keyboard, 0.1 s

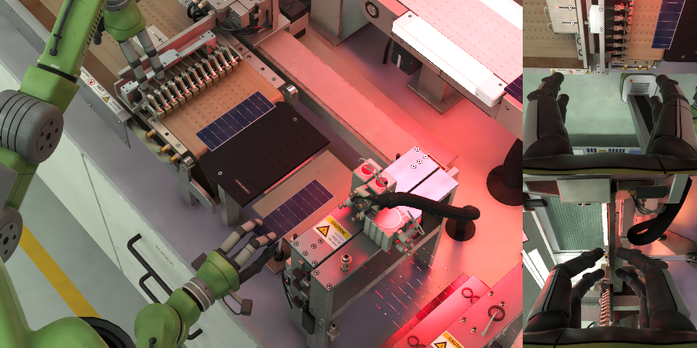R -23 1404 768, 71 0 71, 0 100 0, 15, tips 18 -16 147, 18 16 147, -18 16 147, -18 -16 147. L -272 1235 1056, 0 100 0, 65 0 -76, 126, tips 18 74 147, 18 -74 147, -18 -74 147, -18 74 147. Camera 1592, -2 84 54, 100 2 0

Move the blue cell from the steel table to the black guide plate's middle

R> x1 thumb 0 2 0 index 0 -2 0 middle 0 -2 0 ring 0 1 0
